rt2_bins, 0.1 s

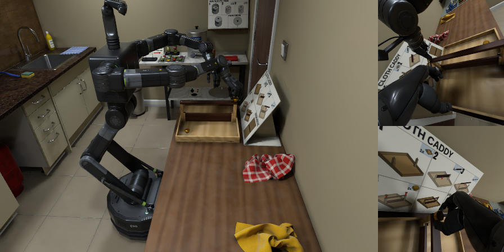R 635 58 165, 0 0 -100, 89 -45 0, 14, tips 16 26 124, 16 66 125, 6 45 64, -10 43 56, -22 42 51. L 499 215 189, 0 0 -100, -54 84 0, 69, tips 15 -5 125, 24 -89 125, 6 -89 125, -10 -41 66, -22 -39 60. Base. Camera 540 -1289 833, -11 84 -54, 99 11 -4

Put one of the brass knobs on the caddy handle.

0 128 128 128 128 128 128 202 125 129 128 131 127 128 128 128 129 128 128 129 128 128 128 128 128 128 128 128 128 71 128 128 128 128 128 128 128 128 128 128 128 128 128 128 128 128 128 128
